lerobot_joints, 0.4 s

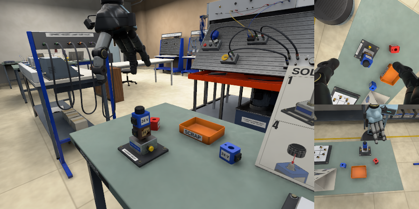R joints 0 18 4 107 -2 55 -38, 658 42 1065, 0 0 -100, 73 69 0, 129, tips 0 -78 176, 30 124 157, 0 74 178, -30 124 157. Torso joints 471. Camera 574 -483 1135, 34 88 -33, 93 -37 -4
{"j1.pos": -0.3, "j2.pos": 18.3, "j3.pos": 4.5, "j4.pos": 106.7, "j5.pos": -1.8, "j6.pos": 55.0, "j7.pos": -37.7, "grip.pos": 85, "thumb_x.pos": 0.0, "thumb_y.pos": -78.0, "thumb_z.pos": 175.9, "index_x.pos": 30.3, "index_y.pos": 124.4, "index_z.pos": 157.1, "middle_x.pos": 0.0, "middle_y.pos": 74.3, "middle_z.pos": 177.9, "ring_x.pos": -30.3, "ring_y.pos": 124.4, "ring_z.pos": 157.1, "t1.pos": 471.1}

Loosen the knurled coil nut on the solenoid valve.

{"j1.pos": -2.5, "j2.pos": 19.5, "j3.pos": 1.1, "j4.pos": 106.3, "j5.pos": -0.5, "j6.pos": 54.4, "j7.pos": -21.5, "grip.pos": 73, "thumb_x.pos": 0.0, "thumb_y.pos": -71.4, "thumb_z.pos": 176.8, "index_x.pos": 30.3, "index_y.pos": 124.5, "index_z.pos": 157.0, "middle_x.pos": 0.0, "middle_y.pos": 63.8, "middle_z.pos": 178.5, "ring_x.pos": -30.3, "ring_y.pos": 124.5, "ring_z.pos": 157.0, "t1.pos": 471.1}
